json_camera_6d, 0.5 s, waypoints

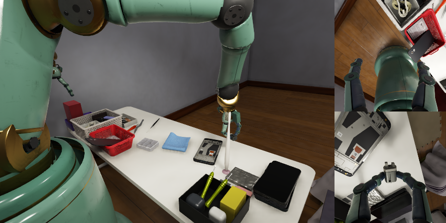R 221 82 626, 23 89 40, 90 -35 25, 14, tips 0 -12 95, 0 13 96. L -388 -60 654, 6 93 35, 100 -6 -2, 83, tips 0 50 96, 0 -49 97. Camera 383, -6 -93 -35
{"right": {"position": [0.221, 0.082, 0.626], "rotation": [-0.362, -0.298, 0.883, 0.903, -0.349, 0.252], "gripper": 0.014, "thumb": [0.000, -0.012, 0.095], "index": [0.000, 0.013, 0.096]}, "left": {"position": [-0.388, -0.060, 0.654], "rotation": [-0.001, -0.350, 0.937, 0.998, -0.058, -0.021], "gripper": 0.083, "thumb": [0.000, 0.050, 0.096], "index": [0.000, -0.049, 0.097]}}

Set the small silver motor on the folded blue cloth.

{"right": {"position": [0.066, 0.069, 0.690], "rotation": [-0.365, -0.302, 0.881, 0.915, -0.292, 0.279], "gripper": 0.000, "thumb": [0.000, 0.008, 0.085], "index": [0.000, -0.016, 0.079]}, "left": {"position": [-0.388, -0.060, 0.654], "rotation": [-0.001, -0.351, 0.936, 0.998, -0.059, -0.021], "gripper": 0.083, "thumb": [0.000, 0.050, 0.096], "index": [0.000, -0.049, 0.097]}}
